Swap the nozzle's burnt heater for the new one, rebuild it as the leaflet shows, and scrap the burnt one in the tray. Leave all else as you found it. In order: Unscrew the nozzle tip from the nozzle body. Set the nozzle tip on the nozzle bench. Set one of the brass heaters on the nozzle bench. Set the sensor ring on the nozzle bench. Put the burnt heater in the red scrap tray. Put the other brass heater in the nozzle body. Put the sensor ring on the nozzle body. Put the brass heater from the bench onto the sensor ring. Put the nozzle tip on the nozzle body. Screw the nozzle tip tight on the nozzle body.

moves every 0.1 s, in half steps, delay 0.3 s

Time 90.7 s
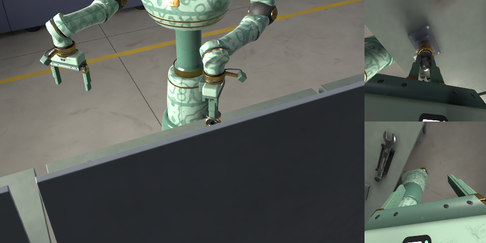C538 R396712577500600499408500539110e430662641 L516723546500600500471500404023e559663604

L499520502
L498516499
L500510500
L500508500
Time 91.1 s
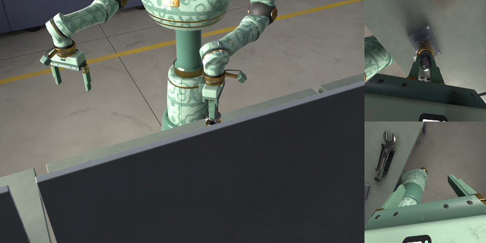C538 R396712577500600499408500539110e430662641 L515725546500600500471500404023e559663603

L500506500
hold
L499498502
hold
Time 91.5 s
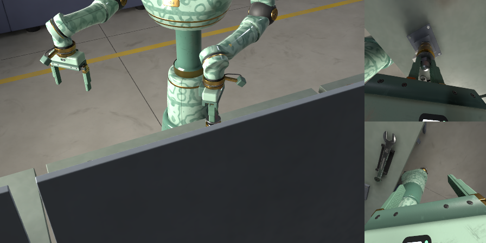C538 R396712577500600499408500539110e431662641 L515728546500600500471500404023e559663603

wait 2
L499498502500544500500
L501500502500590500500e544488464
L501500502499610502500
L501500502499610502500
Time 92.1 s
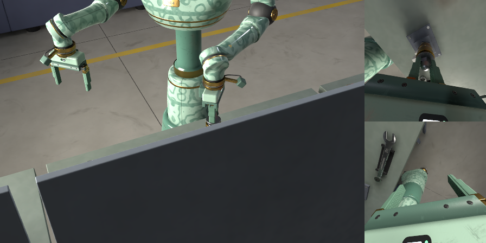C538 R396712577500600499408500539110e430662641 L515728545500600500471500404023e559663603

L501500502500612500500
L501500502500612500500
L501500504500612500500
L501500504500610500500
